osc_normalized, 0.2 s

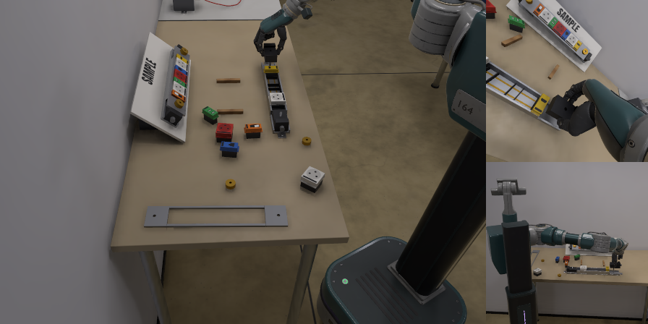R 104 -703 78, 0 -1 -100, 90 -44 1, 34, tips 15 22 124, 24 72 125, 6 72 126, -10 43 56, -22 42 51. Base. Camera 790 294 744, -36 -61 -70, -87 49 2

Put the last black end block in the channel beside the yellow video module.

[0.004, 0.009, -0.027, 0.000, 0.000, 0.000, 0.61, 0.000, 0.000, 0.000, 0.000, 0.000, 0.000, 0.000, 0.000, 0.000, 0.000, 0.000, 0.000, 0.000, 0.000, 0.000, 0.000, 0.000, 0.000]
